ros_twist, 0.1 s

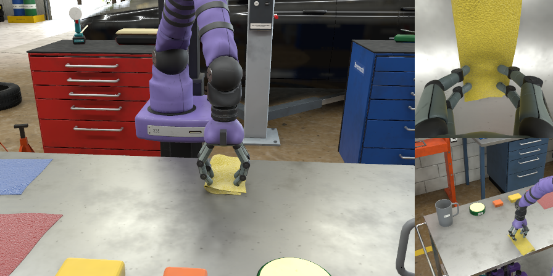R 474 194 867, 0 0 -100, 0 100 0, 48, tips 18 -32 147, 18 32 146, -18 32 146, -18 -32 147. Camera 1342 229 1305, -93 -8 -36, -8 100 0

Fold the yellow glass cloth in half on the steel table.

twist: {linear: {x: 0.098, y: 0.009, z: -0.001}, angular: {x: 0.00, y: 0.00, z: 0.00}}
gripper: {position: 0.049}
thumb: {thumb_x: 0.000, thumb_y: 0.000, thumb_z: 0.000}
index: {index_x: 0.000, index_y: 0.000, index_z: 0.000}
middle: {middle_x: 0.000, middle_y: 0.000, middle_z: 0.000}
ring: {ring_x: 0.000, ring_y: 0.000, ring_z: 0.000}
